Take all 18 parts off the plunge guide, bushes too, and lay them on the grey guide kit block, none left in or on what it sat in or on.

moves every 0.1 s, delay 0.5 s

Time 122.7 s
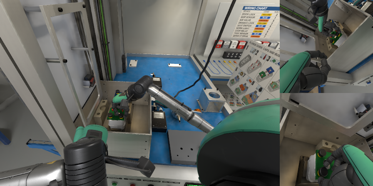C536 R481620359500600500413500549015t515525624i516568626m506544575r490541566l479539559e570593304 L469596300465593508502509400000t533422595i529390621m505460564r490463559l478462554e403555249 E464536

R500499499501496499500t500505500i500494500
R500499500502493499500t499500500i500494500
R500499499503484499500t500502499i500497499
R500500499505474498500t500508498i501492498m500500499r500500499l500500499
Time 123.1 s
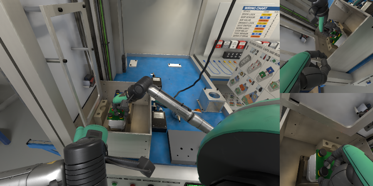C536 R481620359500600500412500548015t515526624i516567626m506544575r490541566l479539559e570593304 L469596300465593508502509400000t533422595i529390621m505460564r490463559l478462554e403555249 E464536

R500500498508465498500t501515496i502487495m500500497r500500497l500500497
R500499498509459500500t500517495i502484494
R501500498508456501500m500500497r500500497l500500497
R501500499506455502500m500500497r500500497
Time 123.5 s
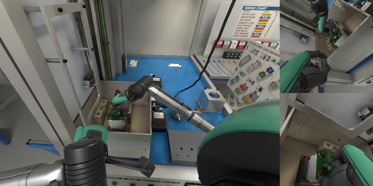C536 R481620359501600503407500536011t515528625i515563626m506544575r490541566l479539559e571592306 L469596300465593508502509400000t533422595i529390621m505460564r490463559l478462554e403555249 E464536

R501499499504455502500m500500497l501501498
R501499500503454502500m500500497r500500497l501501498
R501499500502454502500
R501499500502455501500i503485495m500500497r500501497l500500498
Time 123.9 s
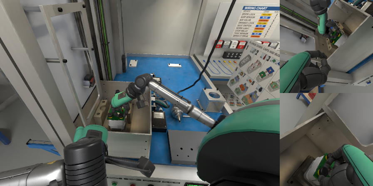C536 R480620359497599515402500478008t516530624i515562625m506544572r490541563l479540556e569588310 L469596300465593508502509400000t533422595i529390621m505460564r490463559l478462554e403555249 E464536

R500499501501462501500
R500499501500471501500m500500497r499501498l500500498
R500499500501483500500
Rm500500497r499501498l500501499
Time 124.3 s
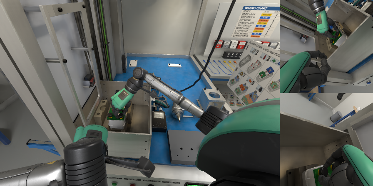C536 R481620359483598513438500421008t516530624i515562625m506544568r490540560l479540554e559584317 L469596300465593508502509400000t533422595i529390621m505460564r490463559l478462554e403555249 E464536

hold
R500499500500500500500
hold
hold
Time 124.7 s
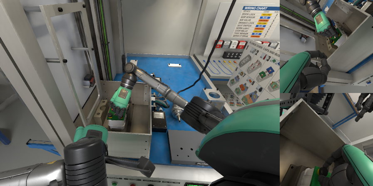C536 R481620359477597505478500402008t516530624i516562625m506544565r490541557l479541552e549580322 L469596300465593508502509400000t533422595i529390621m505460564r490463559l478462554e403555249 E464536

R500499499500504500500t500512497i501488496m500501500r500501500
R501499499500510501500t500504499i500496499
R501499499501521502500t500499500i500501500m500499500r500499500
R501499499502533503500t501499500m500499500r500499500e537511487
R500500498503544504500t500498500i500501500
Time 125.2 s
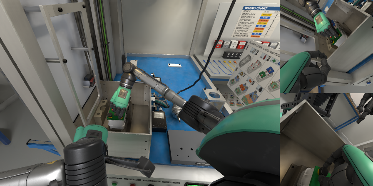C536 R481620359478597505479500402008t516530624i516562625m506544563r490542556l478541551e549580322 L469596300465593508502509400000t533422595i529390621m505460564r490463559l478462554e403555249 E464536

R500500498503552504500t500498500i500502500
R499500499502555503500t500498500
R498500499500555501500
R497499500495555500500
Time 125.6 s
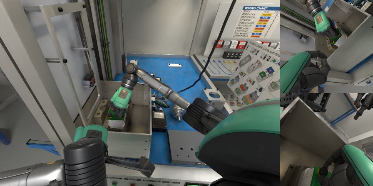C536 R481620359478597511457501410011t515528624i516564626m506544563r490542556l478541551e558583318 L469596300465593508502509400000t533422595i529390621m505460564r490463559l478462554e403555249 E464536

R497499502491555501500i500499499e496515488
R498500503489555503500
R500500503487556506500
R501500503487555509500i500501500m500500502r500500501l500499501
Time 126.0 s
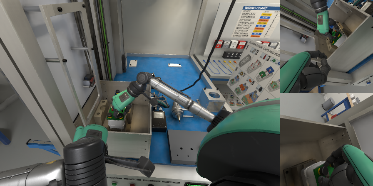C536 R481619359491596528406501465014t515527624i516567626m506544563r490542556l478541551e574586309 L469595300465593508502509400000t533422595i529390621m505460564r490463559l478462554e403555249 E464536

R502500503488555512500
R503501501490554515500m500500506r500499502l501498503
R504501500493553517500i499501500m500500506r500499506l501499505
R504502498496544515500m500500506l500500504
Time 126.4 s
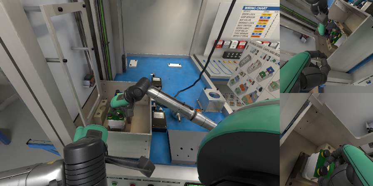C536 R481619359506599514411499545014t515526624i516566625m506544563r490542556l478541551e571594304 L469595300465593508502509400000t533422595i529390621m505460564r490463559l478462554e403555249 E464536

R503502498498533511500m500500502l500500502
R502501499500519506500m500500502r500500502l500500502
Rm500500502r500500502
Rr500500502
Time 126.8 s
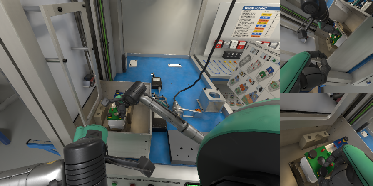C536 R481619359488599498472499596014t515526624i516567625m507543567r490541558l479540553e561604295 L469595300465593508502509400000t533422595i529390621m505460564r490463559l478462554e403555249 E464536

Rm500500502r500500502l500500502
Rm500500502
Rl501500501
hold
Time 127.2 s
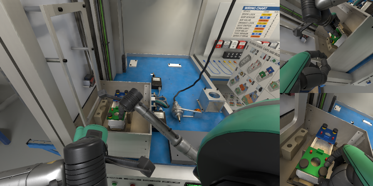C536 R481619359473596504513499599014t515526624i515568625m507543571r490540564l478539557e557608289 L469595300465593508502509400000t533422595i529390621m505460564r490463559l478462554e403555249 E464536

R499500499
hold
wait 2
R500500500499499500500t500505500i500497500
R499500500499498499500
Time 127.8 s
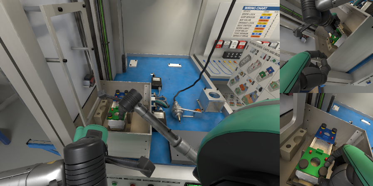C536 R481619359474596504513499599014t515526624i515568625m507543574r490540566l479539559e556608289 L469595300465593508502509400000t533422595i529390621m505460564r490463559l478462554e403555249 E464536

R499500501500496499500i500497500
R500500501500493498500t500499500i500497500
R500500501500484496500t500499500i500496501
R499500502500474495500t500502500i499500500
R498499501502464493500t500508498i501495498m500500499r500500499l500500499
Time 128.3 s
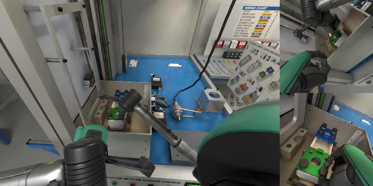C536 R481620359474596503512500599012t516528624i515566625m507543574r490540566l479539559e556607289 L469595300465593508502509400000t533422595i529390621m505460564r490463559l478462554e403555249 E464536

R497499500504456491500t501514496i502489496m500500497r500500497l500500497
R497499500505452491500t500516495i502486495
R498498500506451492500m500500497r500500497l501500497
R498498499508452494500i502486496m500500497r500500497
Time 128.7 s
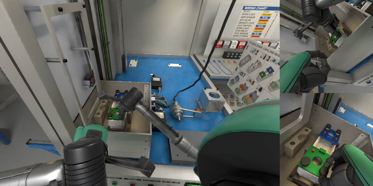C536 R481620359478598498494500600011t515528625i515564626m507543574r490540566l479539559e560605293 L469595300465593508502509400000t533422595i529390621m505460564r490463559l478462554e403555249 E464536

R498499498510452496500t500515496m500500497l501501498
R499499498510451498500m500500497r500500497l500500498
R500499498510451499500m500500497l500500498e498489512
R500499498510452501500m500500497r500501497l500500498
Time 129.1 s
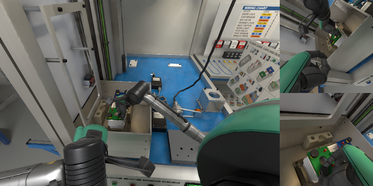C536 R480620359495600495434501575008t516531624i515563625m507543571r490540563l479539557e568596302 L469595300465593508502509400000t533422595i529390621m505460564r490463559l478462554e403555249 E464536

R500499498508451502500
R501499499505451502500m500500497r500501498l500501498
R501499500503451502500
R501499500502450502500
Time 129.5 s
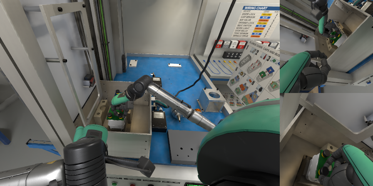C536 R480620359501600510400500503008t516531624i515563625m507544567r490540559l479540554e570590309 L469595300465593508502509400000t533422595i529390621m505460564r490463559l478462554e403555249 E464536

R500499500501451502500m500501499r499501499l500501499
R500499500501459502500
R500499499500469502500
R500499499500483500500
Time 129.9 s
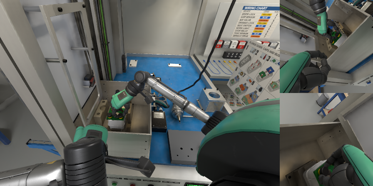C536 R480620359490598515418500443008t516531624i515563625m507544564r490541557l479541552e562586315 L469596300465593508502509400000t533422595i529390621m505460564r490463559l478462554e403555249 E464536

hold
R500499499500499500500
hold
hold
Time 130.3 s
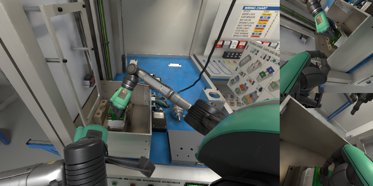C536 R480620359478597507469500405008t516531624i515563625m507544563r490542556l478542551e550580321 L469596300465593508502509400000t533422595i529390621m505460564r490463559l478462554e403555249 E464536

R500498499501504500500t500511497i502490497r500501500
R500498499501510501500t500504499i501496499e513502498
R500498498501521502500t500499500i500501500r500499500
R500499498501532503500t500499500i499501500r500499500
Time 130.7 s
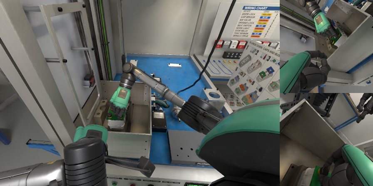C536 R480620359478597504479499402008t516531624i515563625m507544563r490542556l478542551e548580322 L469596300465593508502509400000t533422595i529390621m505460564r490463559l478462554e403555249 E464536

R500500498502544504500t500499500i499502500
R500500498503553503500t501498500i500503500
R499500498502555502500
R498499499500554501500t500498500m500500501l500500501
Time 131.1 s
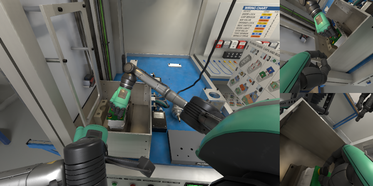C536 R480620359478597508468500405009t516530625i516564625m507544563r490543556l478542551e554581320 L469596300465593508502509400000t533422595i529390621m505460564r490463559l478462554e403555249 E464536

R497499500496555500500m500499505r500498503l500499503
R497500502491556501500m499499506r500499506l501497504e497515488
R498500503488556503500m499500506r500499505l500499504
R500500503487555505500m500500506l500499502
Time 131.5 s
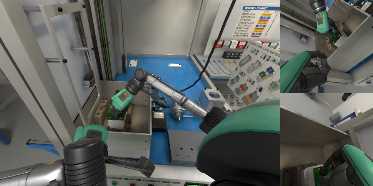C536 R480620359486596524415501447013t516528625i515567625m507544563r490542556l478542550e571586311 L469596300465593508502509400000t533422595i529390621m505460564r490463559l478462554e403555249 E464536

R501500503487555508500m500500505r500500502l500500502
R503500503488555511500r500500502e476525480
R504500501491555515500m500500502r500500502l501500502
R504502500493553517500r500500502
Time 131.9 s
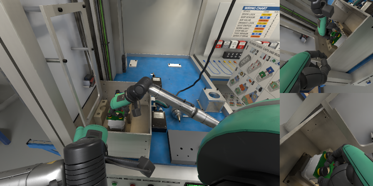C536 R480619359505598519404500526014t516526625i515568625m506543568r490540560l478540554e572591306 L469596300465593508503509400000t533422595i529390621m505460564r490463559l478462554e403555249 E464536

R504502499496544515500r500500502l501500502
R503502498498533511500r500500502
R502501499500519506500l500500502
R501501500500508501500
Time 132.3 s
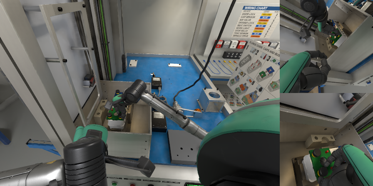C536 R480619359495600498453500589014t516526625i515568625m506543573r490540563l478539556e563602297 L469595300465593508502509400000t533422595i529390621m505460564r490463559l478462554e403555249 E464536

hold
hold
R499500500500499499500t499503500i499498500
R498500499500497499500t499506500i500495500
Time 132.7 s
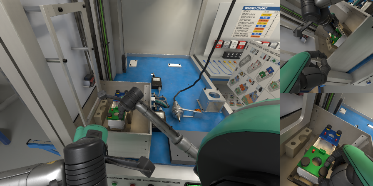C536 R481619359473596502510500599014t516526625i515568625m507543574r490540566l479539559e556608289 L469596300465593508502509400000t533422595i529390621m505460564r490463559l478462554e403555249 E464536

R499500499500495499500
R499500500500493499500t500500499i500495500
R499500502500484497500t501504499i501496499
R499500502501474494500t501510497i501491497m500500498r500500498l501500498
